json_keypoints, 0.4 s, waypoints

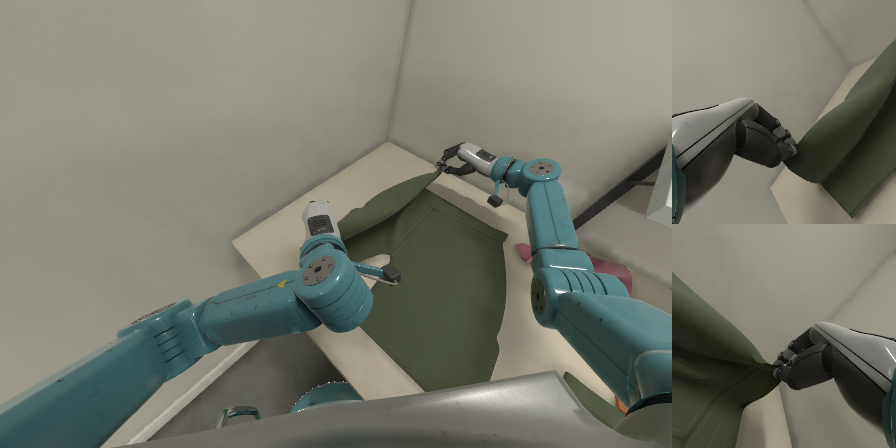R 645 -389 113, 53 31 -79, 68 40 62, 0, tips 15 45 122, 21 56 126, 3 51 124. L 425 -19 170, 42 4 -91, -90 -10 -42, 0, tips 16 -41 123, 21 -52 125, 7 -50 124. Base. Head -8 52. Camera 143 -9 556, 61 -9 -79, -14 -99 0
{"right": {"points": [581.1, -426.4, 207.4, 638.1, -393.2, 106.6, 651.7, -385.2, 118.9], "thumb": [15.4, 44.8, 122.3], "index": [21.3, 55.8, 125.6], "middle": [2.8, 51.2, 123.8]}, "left": {"points": [374.3, -23.9, 279.0, 415.6, -19.6, 166.0, 433.6, -17.6, 174.4], "thumb": [16.1, -41.1, 123.2], "index": [21.2, -52.4, 125.4], "middle": [7.2, -50.2, 123.8]}, "base": [0.0, 0.0, 0.000], "head": [-0.138, 0.909]}

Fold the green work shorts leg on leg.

{"right": {"points": [580.5, -427.2, 207.4, 637.6, -393.9, 106.7, 651.1, -385.9, 119.1], "thumb": [19.9, 76.4, 103.9], "index": [19.2, 29.5, 112.4], "middle": [4.6, 41.6, 118.5]}, "left": {"points": [373.8, -25.0, 279.0, 415.2, -20.6, 166.0, 433.2, -18.6, 174.5], "thumb": [20.0, -75.3, 104.1], "index": [18.9, -26.7, 111.3], "middle": [4.9, -41.0, 118.4]}, "base": [-85.9, -65.0, 0.000]}
